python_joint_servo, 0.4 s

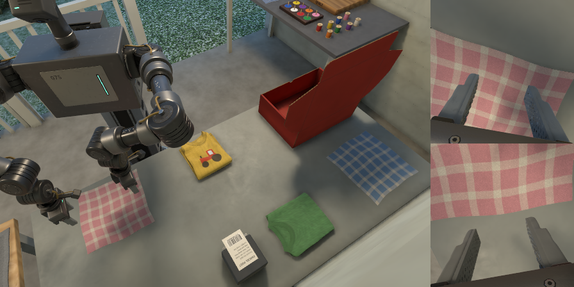R joints 104 11 -118 99 -62 9 64, 507 -100 888, -1 0 -100, 91 40 0, 55. L joints 99 17 -109 122 -71 -1 127, 411 121 887, -1 0 -100, 91 41 -1, 55. Torso joints 714. Base. Camera 891 436 1777, -58 3 -82, 12 99 -5
right.servo_j([1.808, 0.188, -2.065, 1.734, -1.090, 0.166, 1.112])
right.gripper.move(0.055)
left.servo_j([1.729, 0.298, -1.905, 2.129, -1.241, -0.011, 2.220])
left.gripper.move(0.055)
torso.move(0.714)
base.move(0.000, 0.000, 0.000)

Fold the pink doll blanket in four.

right.servo_j([1.732, 0.189, -2.084, 1.734, -1.070, 0.082, 1.153])
right.gripper.move(0.052)
left.servo_j([1.648, 0.293, -1.944, 2.068, -1.218, -0.092, 2.118])
left.gripper.move(0.054)
